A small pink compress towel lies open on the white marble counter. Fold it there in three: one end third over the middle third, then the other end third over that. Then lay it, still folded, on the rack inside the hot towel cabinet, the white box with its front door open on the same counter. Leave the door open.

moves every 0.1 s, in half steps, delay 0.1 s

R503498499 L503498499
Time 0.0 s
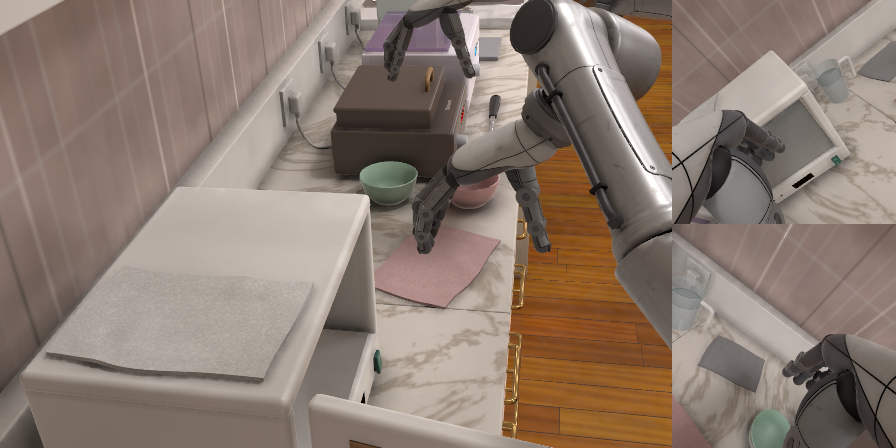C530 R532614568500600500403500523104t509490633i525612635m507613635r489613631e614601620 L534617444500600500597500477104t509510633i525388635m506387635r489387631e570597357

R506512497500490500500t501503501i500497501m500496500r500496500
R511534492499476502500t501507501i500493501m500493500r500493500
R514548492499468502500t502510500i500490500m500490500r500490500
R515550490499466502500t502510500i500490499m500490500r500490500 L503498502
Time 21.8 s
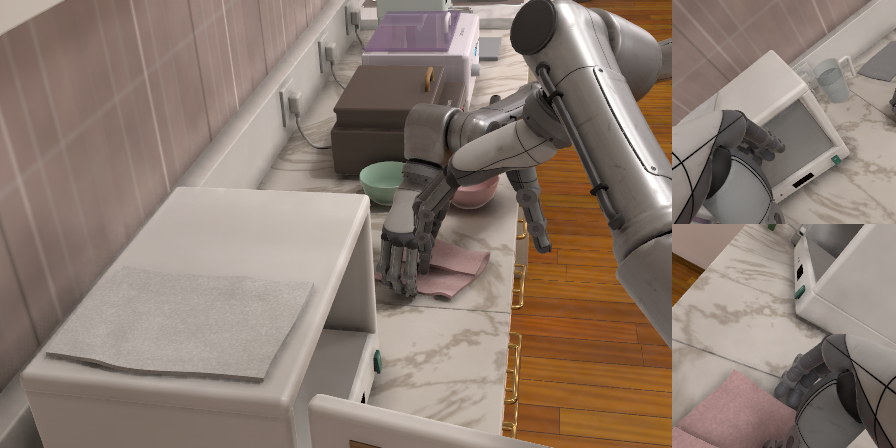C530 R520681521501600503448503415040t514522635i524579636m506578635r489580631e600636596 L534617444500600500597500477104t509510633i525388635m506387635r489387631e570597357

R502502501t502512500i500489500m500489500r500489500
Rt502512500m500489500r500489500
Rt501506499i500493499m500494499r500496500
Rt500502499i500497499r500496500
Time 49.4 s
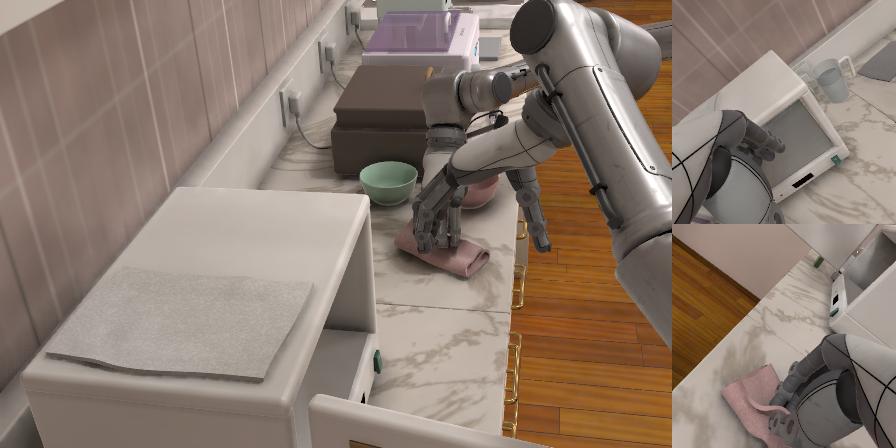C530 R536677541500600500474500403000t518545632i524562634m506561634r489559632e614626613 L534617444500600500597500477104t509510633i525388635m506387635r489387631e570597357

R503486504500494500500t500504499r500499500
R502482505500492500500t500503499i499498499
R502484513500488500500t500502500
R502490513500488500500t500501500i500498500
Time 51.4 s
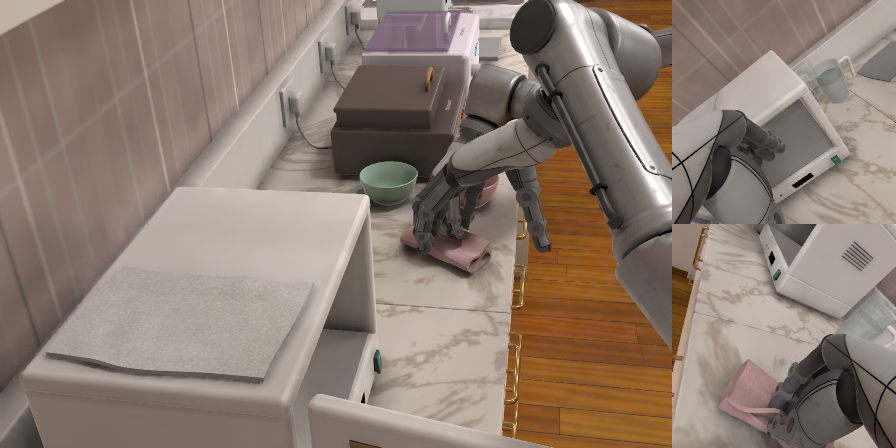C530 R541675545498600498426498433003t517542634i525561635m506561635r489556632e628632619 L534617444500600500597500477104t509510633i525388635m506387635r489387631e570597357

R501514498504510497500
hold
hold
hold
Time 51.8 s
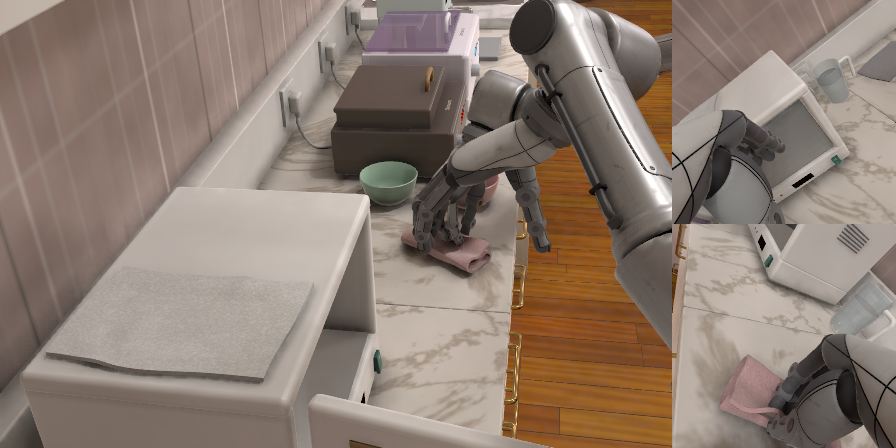C530 R541677545500600500421500438003t517542634i525561635m506560635r489556632e628635617 L534617444500600500597500477104t509510633i525388635m506387635r489387631e569597357

R503500502t500498500i500502500m500502500r500502500
R507498504t497485501i501515502m500515502r500511501
R509496505t495471500i500526501m500529501r500530502
R508492507t495468499i500528500m500531500r500533500
R508482507i500521499
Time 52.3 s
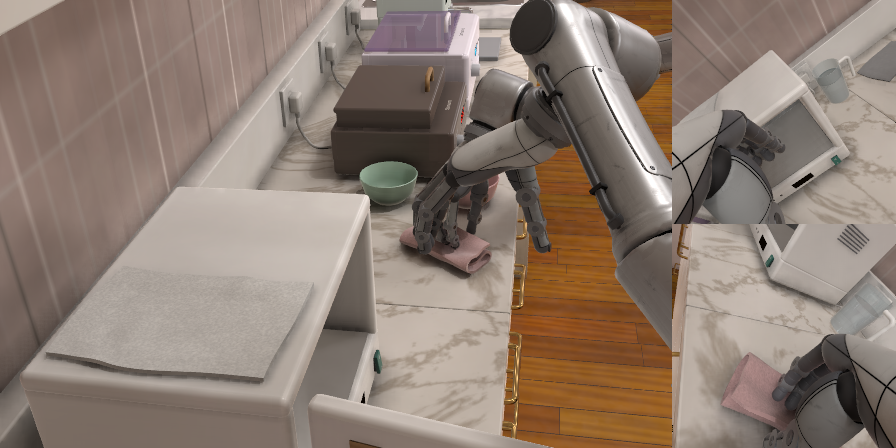C530 R542677546500600500421500438045t514521635i525581637m506582637r489577634e628634618 L534617444500600500597500477104t509510633i525388635m506387635r489387631e570597357

R505474503500498500500i500511499m500509499r500511498
R491470495500494500500r500507499
R479468488500492500500
R471472486500492500500
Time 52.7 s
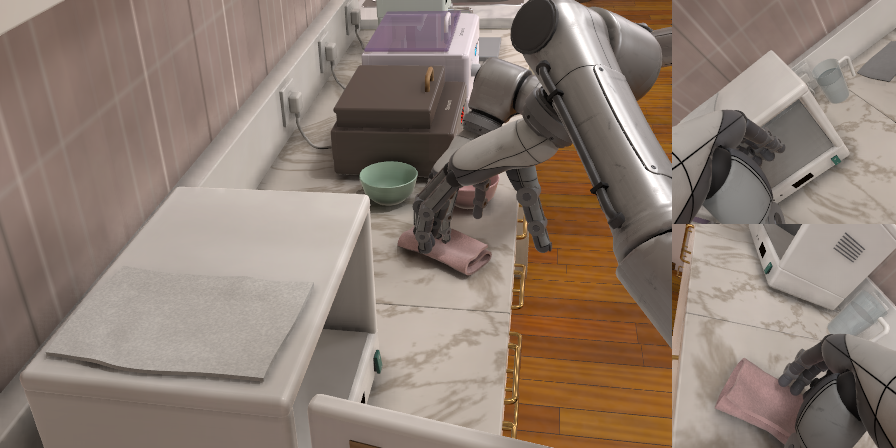C530 R541672546500600500423500436075t511505634i525596636m506596636r489595631e627631619 L534617444500600500597500477104t509510633i525388635m506387635r489387631e570597357

R468478487500494500500
R481486494
R497492498
hold
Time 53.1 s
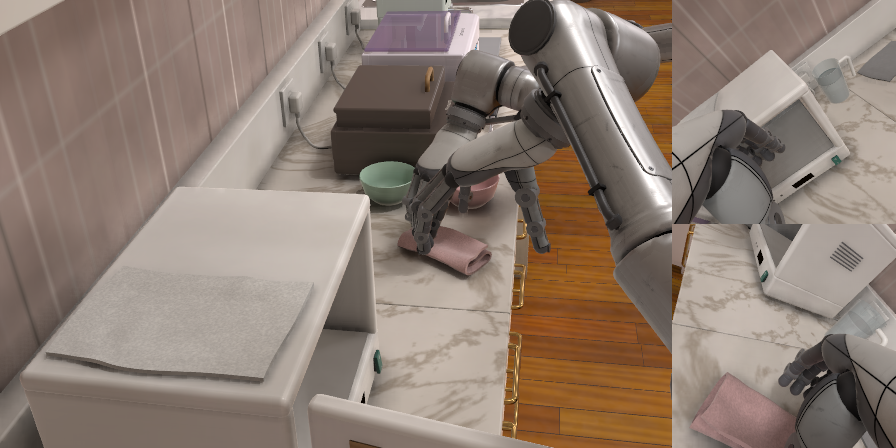C530 R535668544500600500425500433075t511505634i525596635m506596636r489597631e621628617 L534617444500600500597500477104t509510633i525388635m506387635r489387631e569597357

hold
R501518498500496500500t500499500i500501500m500502500r500501500
R499536497500492500500t499496500i500504500m500505500r500504500
R501542498m500504500r500504500
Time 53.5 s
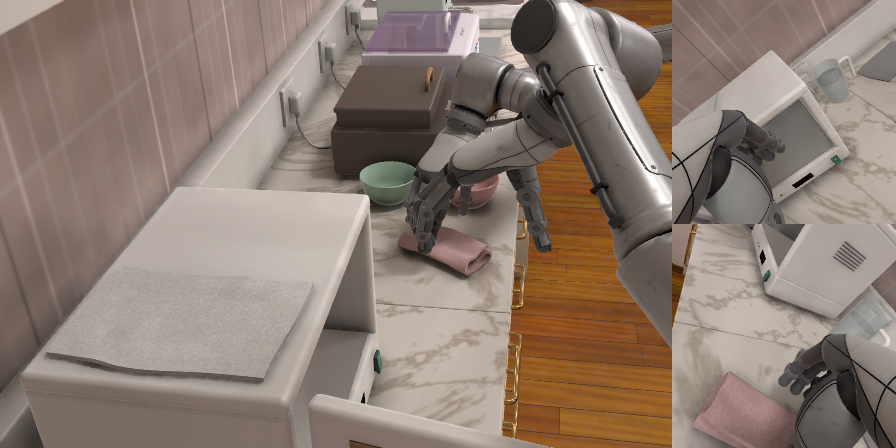C530 R535671543500600501427501432077t511504634i525597636m507597636r489597631e621629616 L534617444500600500597500477104t509510633i525388635m506387635r489387631e570597357

R503540499
R504538500
R503532499
R503518499
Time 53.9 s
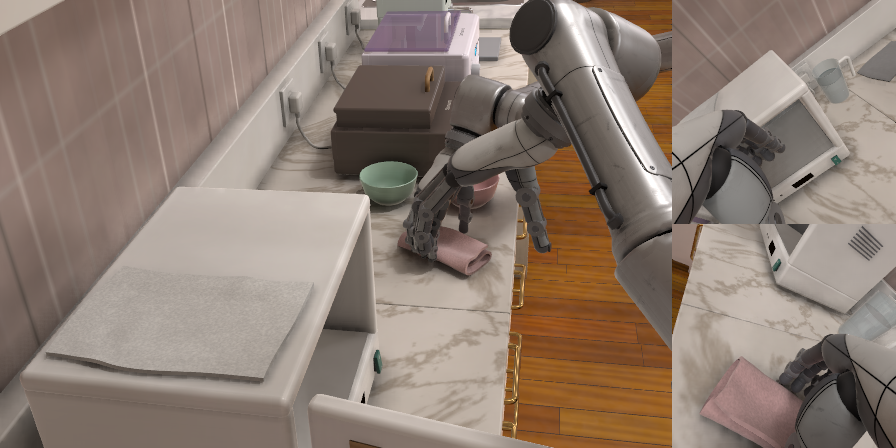C530 R535679543500600500428500431083t511501634i525600636m507600636r489601631e622633615 L534617444500600500597500477104t509510633i525388635m506387635r489387631e570597357

R502506501
hold
hold
Rt500502500i500499500m500499500r500498500 L502496501
Rt501506500i500495500m500495500r500495500 L502492501
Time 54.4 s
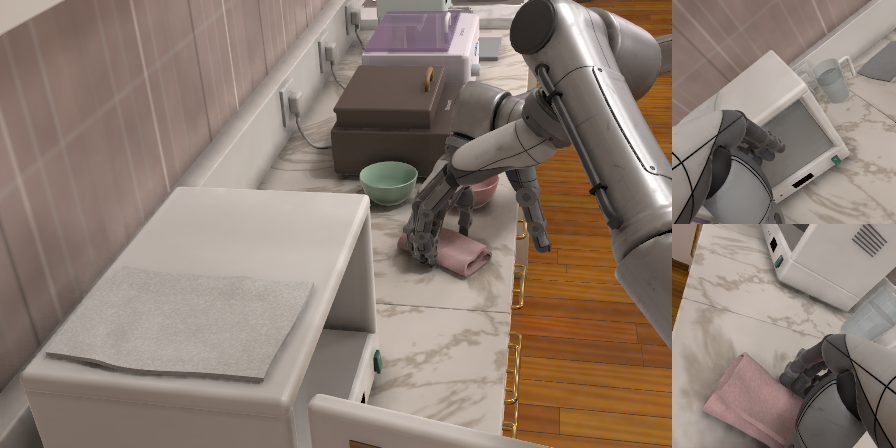C530 R535681543500600500428500431083t511501634i525600636m507600636r489601631e622635614 L534617444500600500597500477104t509510633i525388635m506387635r489387631e570597357

Rt501509500i500492500m500492500r500492500 L503488499
Rt502510500i500490500m500490500r500490500 L503484499
Rt502510500i500490500m500489500r500489500 L503480499
Rt502511500i500489500m500489500r500489500 L503476502
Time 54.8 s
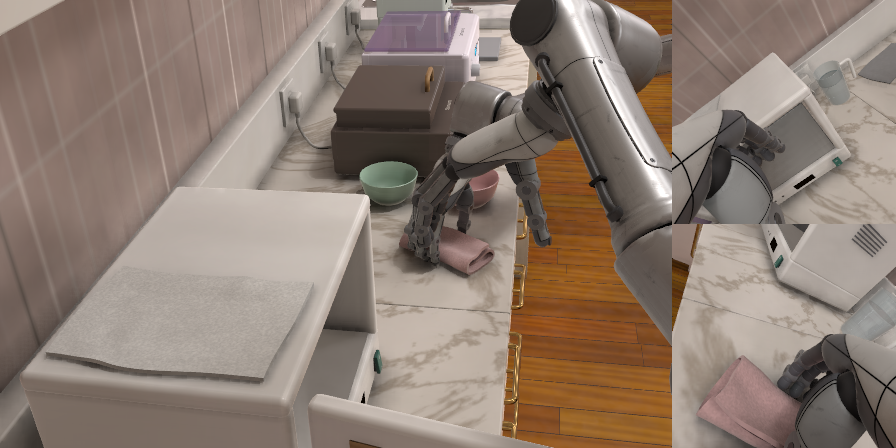C530 R535681543500600500428500431063t512511634i525591636m507591636r489591631e622635614 L534615444500600500597500477104t509510633i525388635m506387635r489387631e569596357

Rt502510501i500489500m500489500r500490500 L503474502
R502496501t502509501i500489500m500489500r500490500 L503474499e499476502
R503480499499500502500t501509500i500495500m500494500r500495500e498498499 L503474499e501470498
R503460499499502502500t501504500i500495500m500495500r500496500e494482506 L504474500e502474501
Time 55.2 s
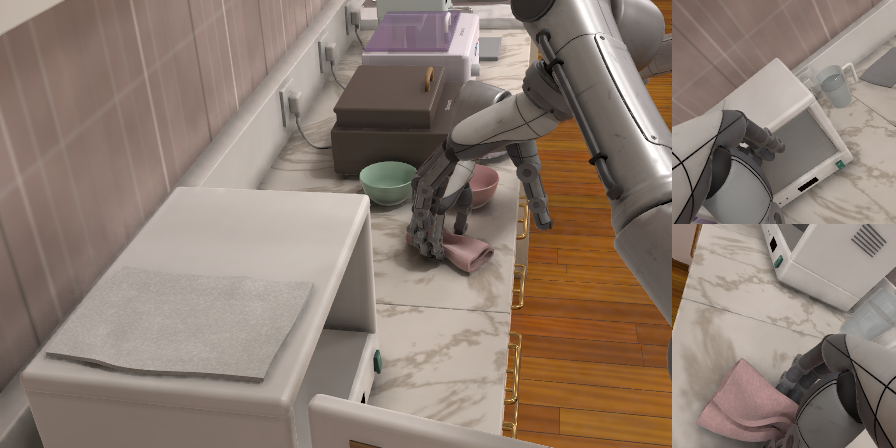C530 R535680543500600500428500431039t514522635i525577636m507577636r489577631e622635614 L534609444500600500597500478104t509510633i525388635m506387635r489387631e569592358

R504448500495508504500t501504500e500478512 L503478499e498484503
R504440500493516508500t501511497i499492498m500495498r500495500 L502482501
R505436503491522511500t502522494i499487497m500492498r500493500 L503486502
R505436503489522512500t501518495r500493500 L502490501
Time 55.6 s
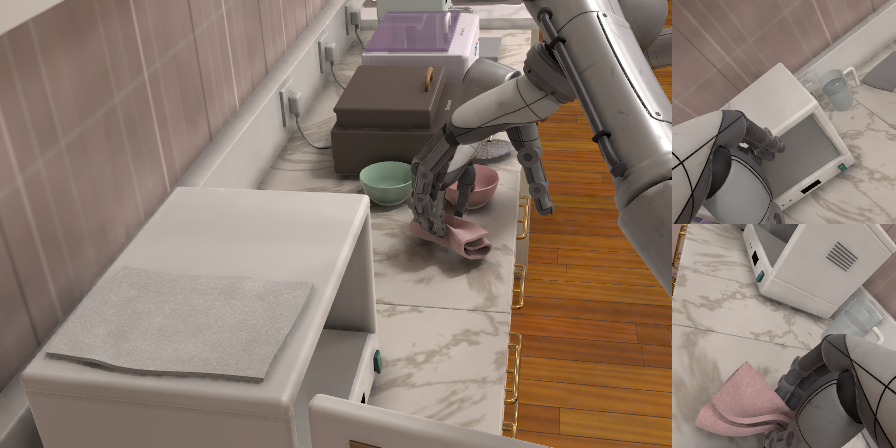C530 R535669543495600497422494437024t516532633i524571635m507572635r489573631e624631617 L534605444500600500597500478104t509510633i525388635m506387635r489387631e569588358

R504460500492514510500t500506499i500496500m500497500r500495500
Rt499501500i500498500r500496500 L503498499
Rt499499501i500498500r500497500
Rt499499501i500499500r500497500
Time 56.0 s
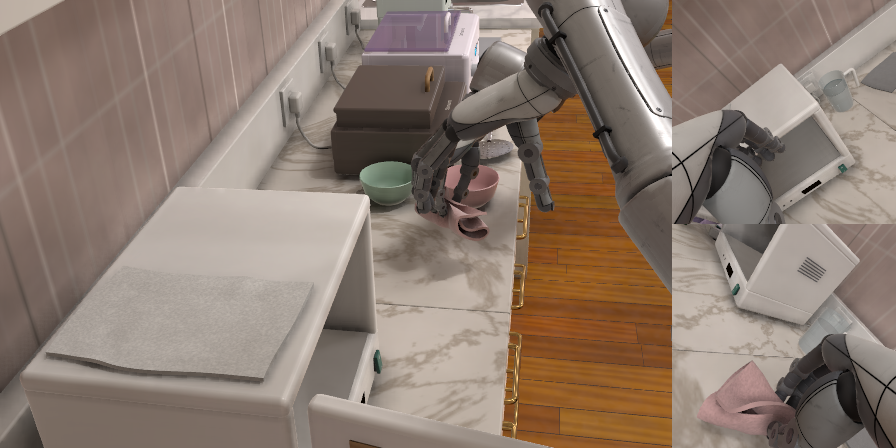C530 R535662543489599493418487445016t516536633i525568635m507569635r489566632e627632618 L534605444500600500597500477104t509510633i525388635m506387635r489387631e569587358

Rt499499500
Rm500498500r500498500
Rt500499500 L506496501
Rm500499500 L506496501
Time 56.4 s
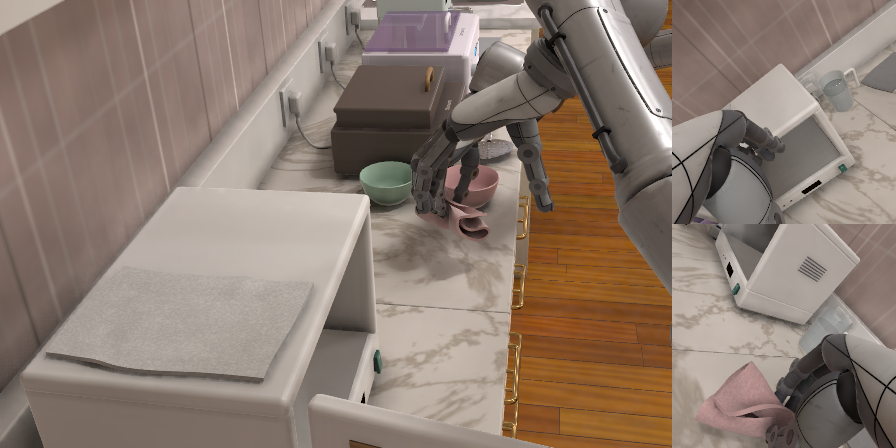C530 R535662543490599493418488444018t516534633i525568635m507568635r489563632e627632618 L534605444500600500597500477104t509510633i525388635m506387635r489387631e569587358

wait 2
Rt500500501i500500501
R501496489499502502500
R497490452497506505500
R494486416494510510500t500502499i500498499m500499500r500498500
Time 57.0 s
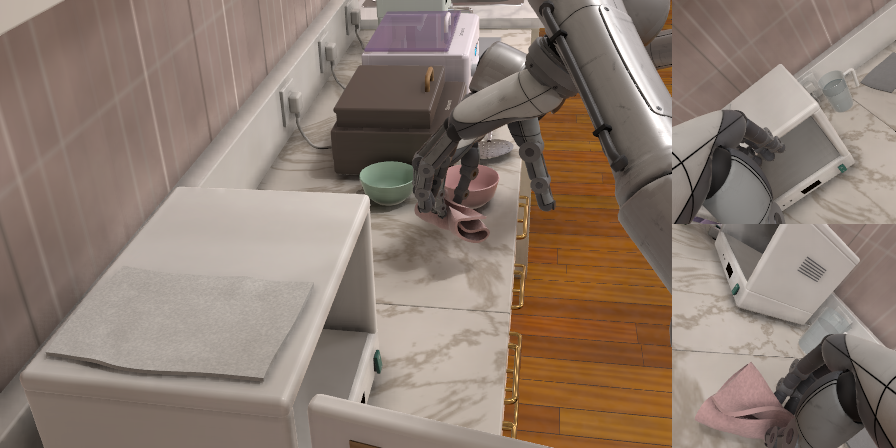C530 R535662542489599493417487445020t515532635i525568636m507567635r489563632e626632618 L534604444500600500597500477104t509510633i525388635m506387635r489387631e569587358

R490484398493512512500m500498500
R490486394492514514500
R491484397494514515500
R493484398494514515500
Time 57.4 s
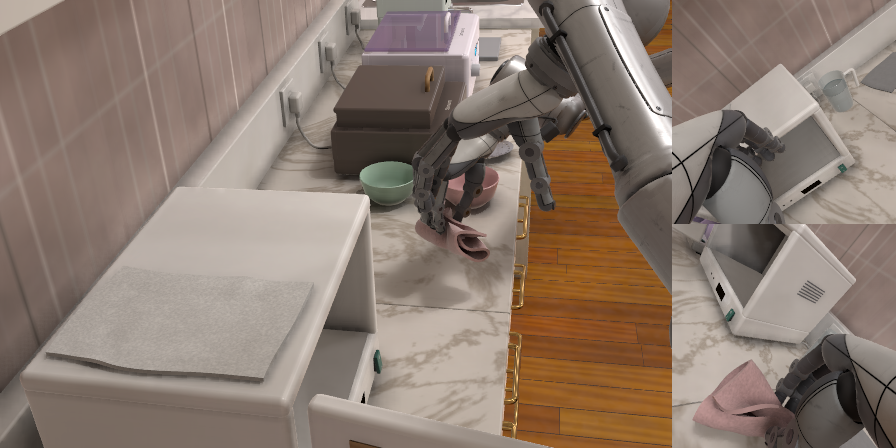C530 R532659522480598490414478453018t516532634i525567635m507566635r489561632e617644605 L534605444500600500597500477104t509510633i525388635m506387635r489387631e568587358

R493484398494514515500
R491486397494512515500
R491488397493512517500t500501500
R491492397492514518500e470534401
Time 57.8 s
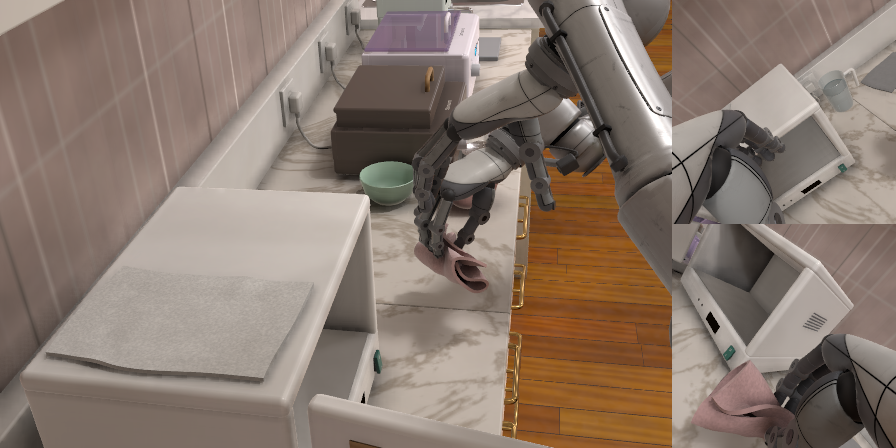C530 R530656500469594488413467463018t516532634i525567635m507566635r489561632e607655585 L534604444500600500597500477104t509510633i525388635m506387635r489387631e568587358

R493494398494514519500
R492496399495514522500
R490498398495514522500
R490500398495514522500e492518399
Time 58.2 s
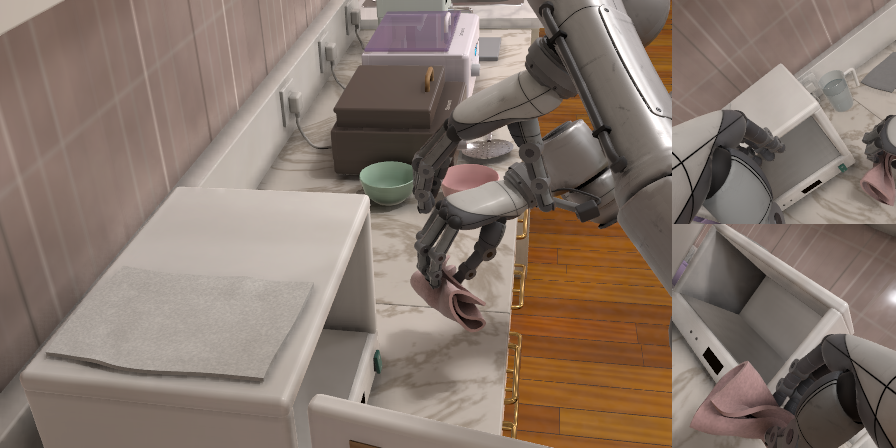C530 R526654477455588488415453475018t516532634i525567635m507566635r489561632e602662562 L534605444500600500597500477104t509510633i525388635m506387635r489387631e568587358

R484500402495512522500e491508406
R476500407494512519500e490498410
R466502413495510518500e472474427
R456502423496508516500e449444449
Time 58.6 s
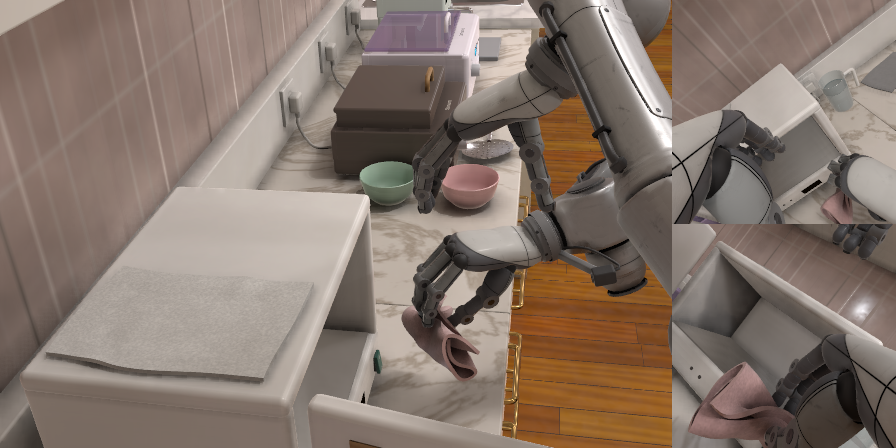C530 R522654455441580490421440485018t516532634i525567635m507566635r489561632e600664540 L534605444500600500597500477104t509510633i525388635m506387635r489387631e568587359

R443504438498506512500e434422466
R433502451498504508500e434412470
R426500468497502505500e441414474
R423500482e451418477
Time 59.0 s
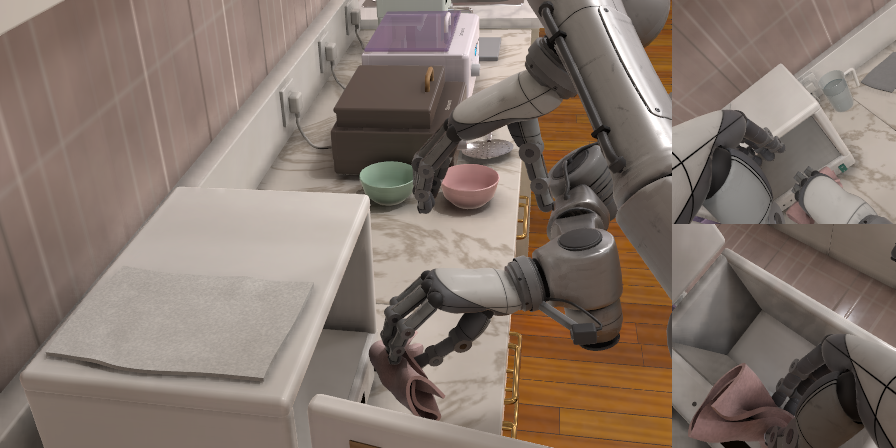C530 R509655440433574492427433490018t516532634i525567635m507566635r489561632e587649530 L534605444500600500597500477104t509510633i525388635m506387635r489387631e568587359

R421500495499500502500e459422479
R420498504e465426481
R422500509e471432477
R428500510e479438472
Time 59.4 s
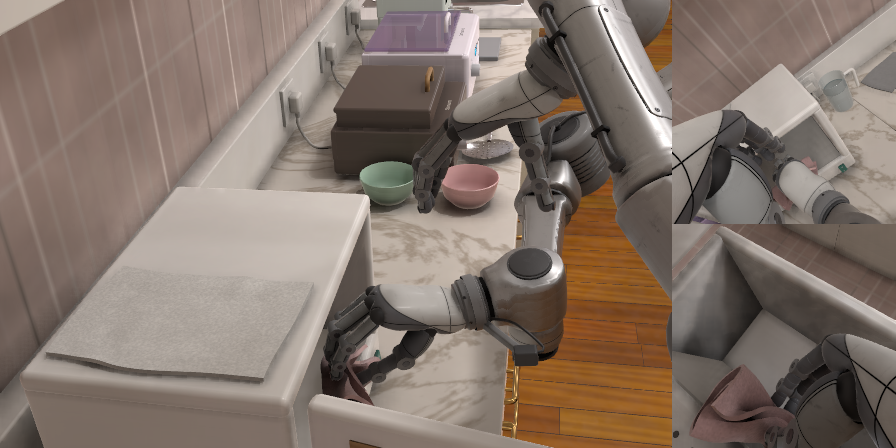C530 R492656437432573492428431491018t516532634i525567635m507566635r489561632e579633525 L534605444500600500597500477104t509510633i525388635m506387635r489387631e568587359

R440502510e487452470
R451506510e494470469
R466512508e499484470
R477514508e504494477
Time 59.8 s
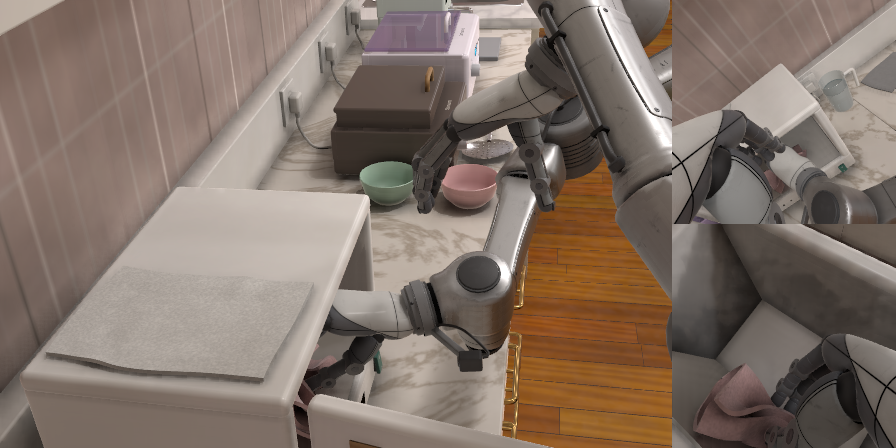C530 R478658437432573492428431491018t516533634i525567635m507566635r489561632e576623519 L534605444500600500597500477104t509510633i525388635m506387635r489387631e568587359

hold
R499502506
hold
hold
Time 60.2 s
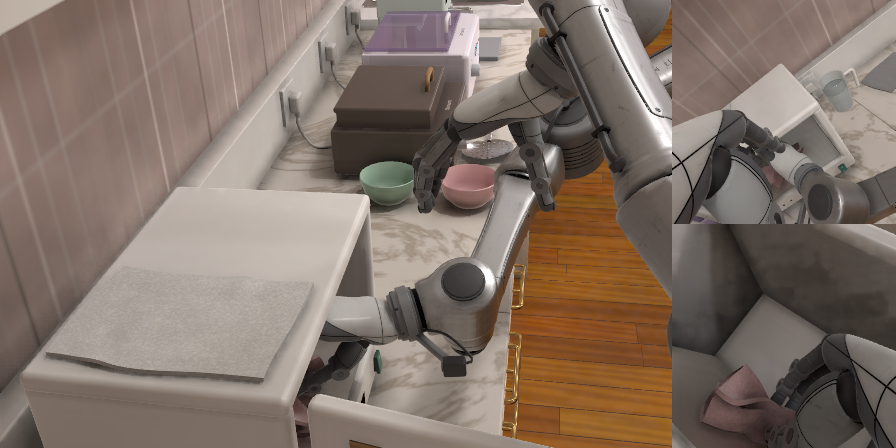C530 R475659438432573492428431491016t516534634i525567635m507566635r489561632e576622517 L534604444500600500597500477104t509510633i525388635m506387635r489387631e568587359

R498494503
R496490503t499496501i500503501m500504501r500504501e499486490
R496488503t498486501i500513501m500514501r500515501e496478491
R496486503t496479500i500522500m500519500r500526500e497482489
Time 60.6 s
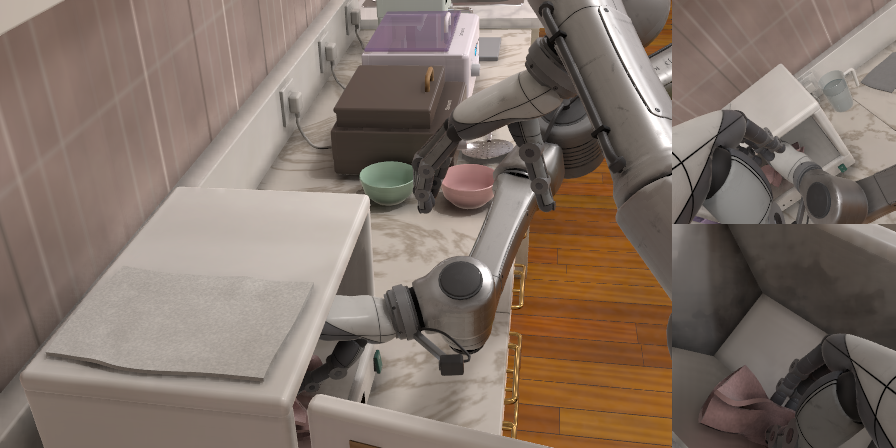C530 R474659438432573492428432491018t516533634i525568635m507567635r489562632e575620517 L534605444500600500597500477104t509510633i525388635m506387635r489387631e568587359

R496486503t497479499i500521499m500520499e499486490
R497486501t497483499m500514499e500486488
R499488502t498487499m500507500r500508499e498490487
R503490502t498490499i500501500e498490492
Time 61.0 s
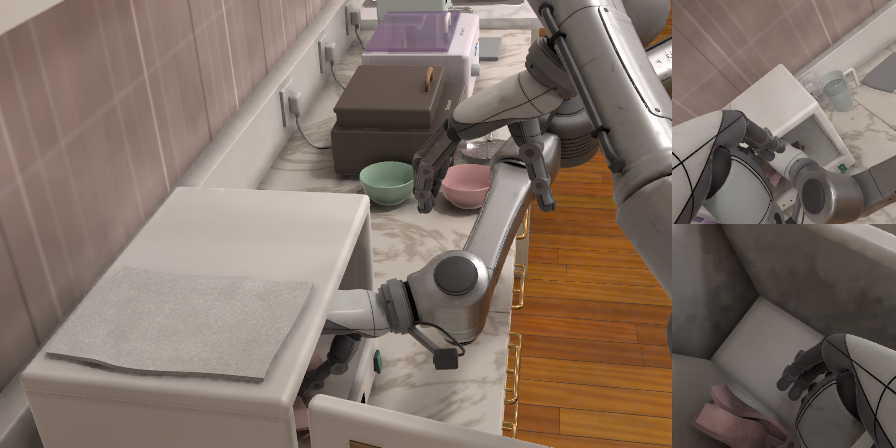C530 R473657438432573492428431491062t512513634i525591635m507590635r489587632e574616516 L534605444500600500597500477104t509510633i525388635m506387635r489387631e568587359

R520494504e495490509
R542496507e491490525
R559494510t500498500
R568494510
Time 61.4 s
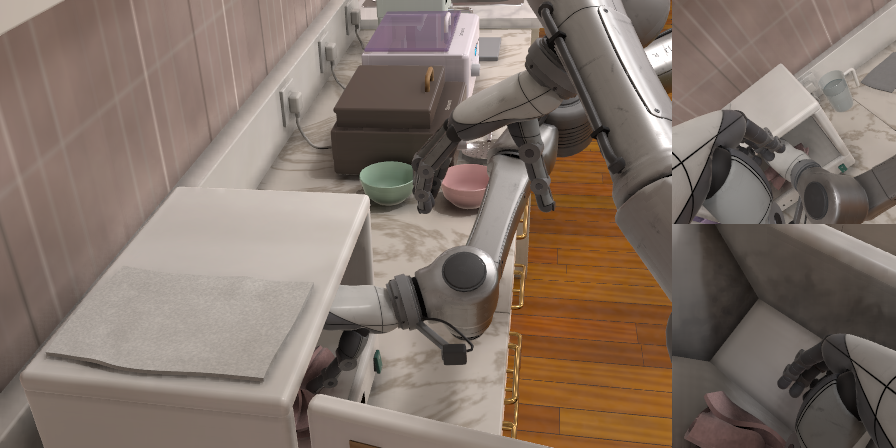C530 R477655438432573492428431491070t511506633i525592635m507592635r489592631e573613519 L534605443500600500597500477104t509510633i525388635m506387635r489387631e568587359

R577494510t500502501
R583494512t501504501
R587492512t501505501
R590492511
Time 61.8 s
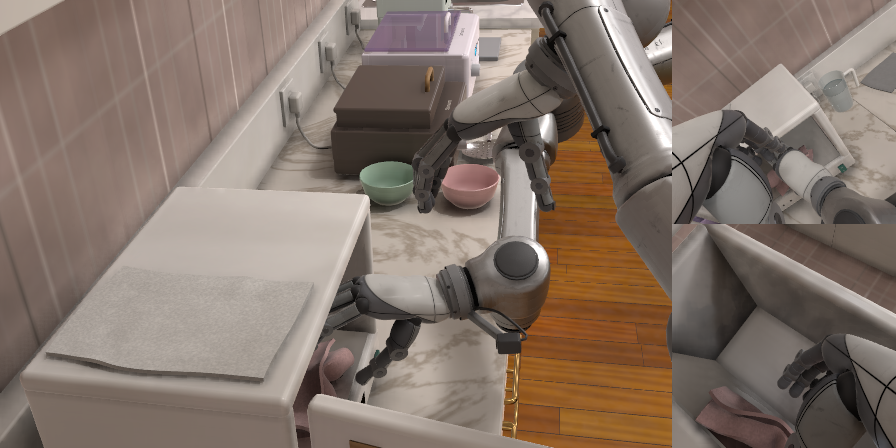C530 R493654440432573491428431491070t511506634i525592635m507592635r489593631e571613529 L534605444500600500597500477104t509510633i525388635m506387635r489387631e568587359

R590494511e501510523
R583494512e500506516
R553494507
R520498502501502498500
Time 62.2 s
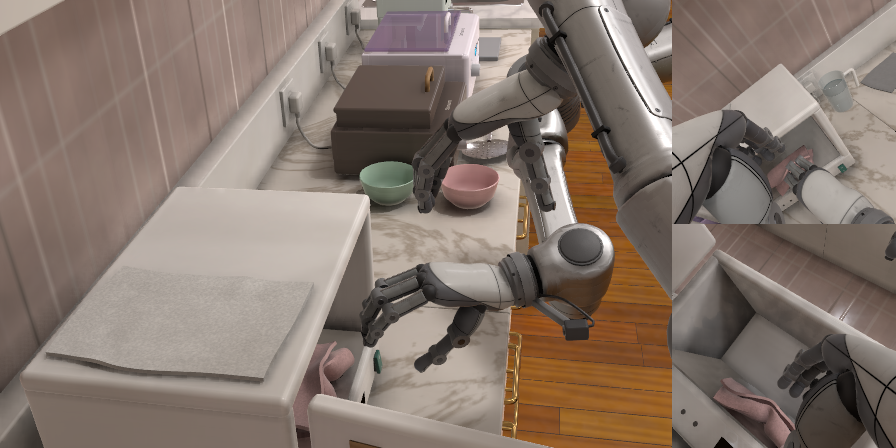C530 R511653442432573491428431491067t512509634i525592635m507592635r489593631e571614536 L534605444500600500597500477104t509510633i525388635m506387635r489387631e568587359

hold
R502498501
hold
hold
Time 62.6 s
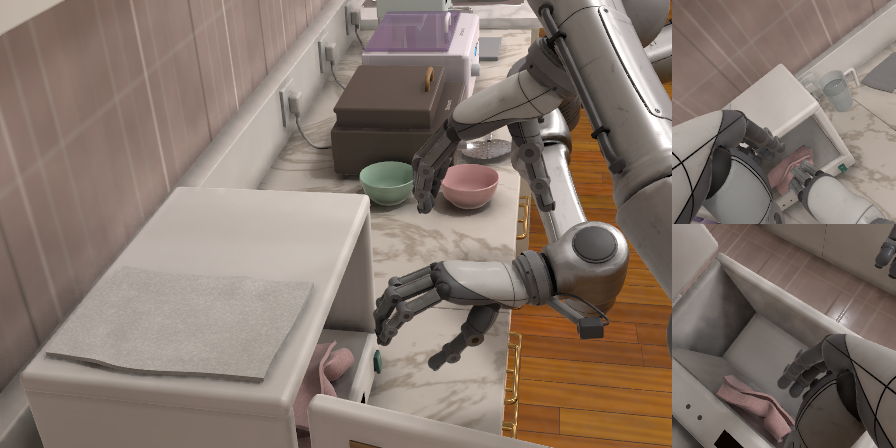C530 R513653443432573492427432491067t512509634i525592635m507592635r489593631e571615536 L534605444500600500597500477104t509510633i525388635m506387635r489387631e568587359

R503496502
R503496504
R503496504
hold
hold
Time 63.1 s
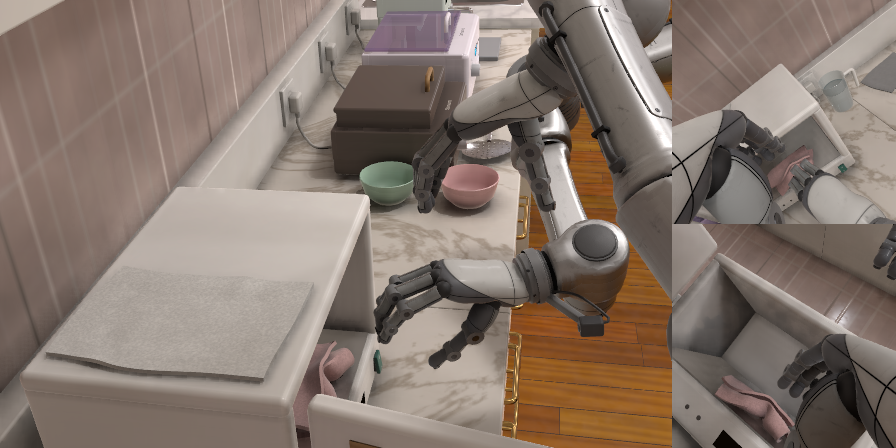C530 R513653443432573492427432491067t512509634i525592635m507592635r489593631e571615536 L534605444500600500597500477104t509510633i525388635m506387635r489387631e568587359

hold
hold
hold
hold
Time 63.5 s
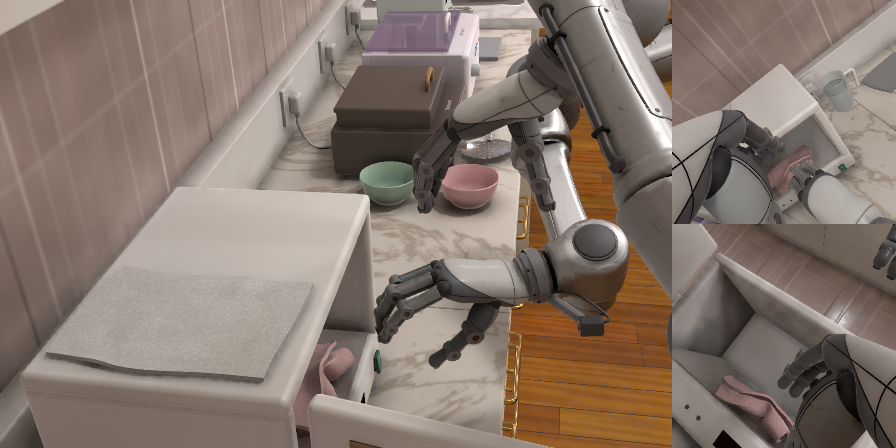C530 R513653443432573492427432491067t512509634i525592635m507592635r489593631e571615536 L534605444500600500597500477104t509510633i525388635m506387635r489387631e568587359

hold
hold
hold
hold
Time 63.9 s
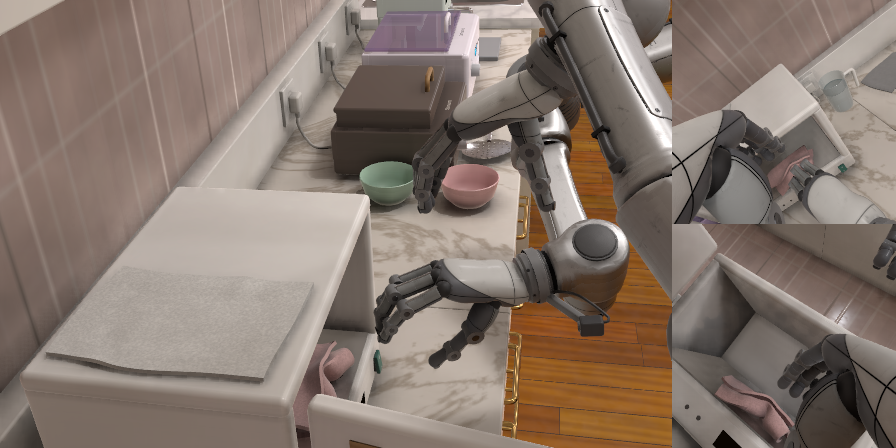C530 R513653443432573492427432491067t512509634i525592635m507592635r489593631e571615536 L534605444500600500597500477104t509510633i525388635m506387635r489387631e568587359

done
